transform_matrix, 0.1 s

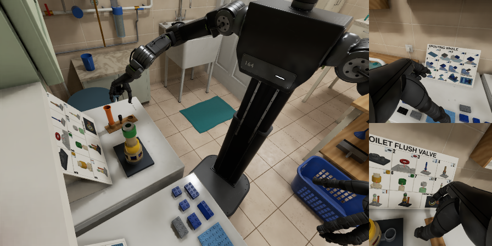R 470 -412 1097, 27 25 -93, 68 -73 0, 39, tips 13 4 105, 13 74 106, 5 37 62, -9 34 54, -18 33 48. L 463 280 1257, 21 -61 -77, -94 -34 1, 81, tips 13 10 103, 18 -89 104, 3 -90 105, -11 -90 102, -24 -88 86. Base. Camera 750 148 1581, -56 -42 -71, -67 74 9
right matrix: 0.679 0.684 0.268 0.470 0.638 -0.730 0.246 -0.412 0.364 0.004 -0.931 1.097; gripper: 0.039; thumb: 0.013 0.004 0.105; index: 0.013 0.074 0.106; middle: 0.005 0.037 0.062; ring: -0.009 0.034 0.054; little: -0.018 0.033 0.048
left matrix: 0.264 -0.940 0.215 0.463 -0.719 -0.340 -0.606 0.280 0.643 0.006 -0.766 1.257; gripper: 0.081; thumb: 0.013 0.010 0.103; index: 0.018 -0.089 0.104; middle: 0.003 -0.090 0.105; ring: -0.011 -0.090 0.102; little: -0.024 -0.088 0.086
base: 0.000 0.000 0.000

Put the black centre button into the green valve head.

right matrix: 0.756 0.617 0.218 0.459 0.596 -0.787 0.163 -0.470 0.272 0.007 -0.962 1.081; index: 0.013 0.075 0.106; little: -0.018 0.033 0.049
left matrix: 0.265 -0.940 0.215 0.463 -0.720 -0.341 -0.605 0.280 0.642 0.005 -0.767 1.257
